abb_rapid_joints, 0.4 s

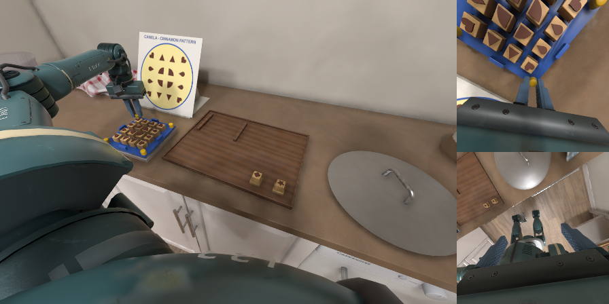R joints 161 28 -116 85 -30 109 -127, 323 -140 1361, 0 0 -100, 0 -100 0, 110. L joints 83 83 -85 55 -90 88 10, 366 692 966, 0 0 -100, -62 79 0, 15. Torso joints 415. Base. Head 37 44. Camera 95 49 1346, 57 43 -70, 60 -80 0
T_ROB_R: MoveAbsJ [161.4,27.6,-115.8,85.3,-30.4,108.9,-126.8], vmax, fine, tool0;
T_ROB_R: g_MoveTo 110.0;
T_ROB_L: MoveAbsJ [83.3,82.6,-85.2,54.8,-89.8,87.7,10.2], vmax, fine, tool0;
T_ROB_L: g_MoveTo 14.7;
Set_torso [415.1];
Set_base [0.0,0.0,0.0];
Set_head [36.7,44.3];

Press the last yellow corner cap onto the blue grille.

T_ROB_L: MoveAbsJ [82.6,82.6,-85.4,54.7,-89.3,87.0,10.1], vmax, fine, tool0;
T_ROB_L: g_MoveTo 8.5;
